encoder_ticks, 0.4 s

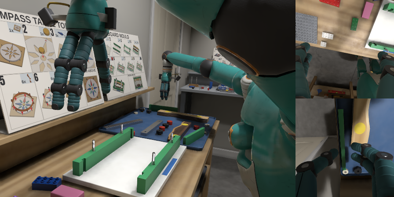R joints 93 87 -63 30 93 -98 -116, 471 -696 963, 0 2 -100, 14 99 2, 24, tips 0 -21 146, 12 20 147, -12 20 147. L joints 132 86 -75 89 -67 114 -52, 470 337 1149, 0 0 -100, 0 -100 0, 126, tips 0 75 145, 12 -74 147, -12 -74 147. Torso joints 410. Base. Camera 298 702 1218, 19 -96 -19, -98 -20 5
3107,3038,1334,2388,3102,928,733,24,0,-21,146,12,20,147,-12,20,147,3548,3024,1193,3064,1285,3346,1457,126,0,75,145,12,-74,147,-12,-74,147,410,0,0,2048

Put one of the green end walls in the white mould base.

3051,3019,1346,2379,3118,971,732,24,0,-21,146,12,20,147,-12,20,147,3548,3024,1193,3064,1285,3346,1456,126,0,75,145,12,-74,147,-12,-74,147,410,0,0,2048
